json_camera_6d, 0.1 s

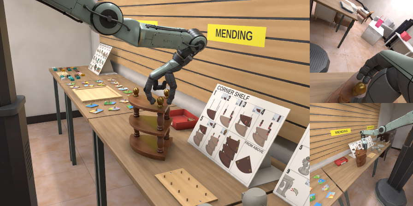R 23 -12 1179, 0 96 29, -97 -7 22, 45, tips 19 24 148, 31 88 150, 9 88 150, -13 49 79. Base. Camera 576, 0 -96 -29
{"arm": {"position": [0.023, -0.012, 1.179], "rotation": [-0.230, 0.280, -0.932, -0.973, -0.067, 0.220], "gripper": 0.045, "thumb": [0.019, 0.024, 0.148], "index": [0.031, 0.088, 0.150], "middle": [0.009, 0.088, 0.150], "ring": [-0.013, 0.049, 0.079]}, "base": [0.000, 0.000, 0.000]}

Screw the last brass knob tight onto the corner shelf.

{"arm": {"position": [0.023, -0.013, 1.179], "rotation": [-0.232, 0.279, -0.932, -0.973, -0.067, 0.222], "gripper": 0.030, "thumb": [0.020, 0.033, 0.148], "index": [0.031, 0.078, 0.150], "middle": [0.009, 0.079, 0.150], "ring": [-0.013, 0.049, 0.079]}, "base": [0.000, 0.000, 0.000]}
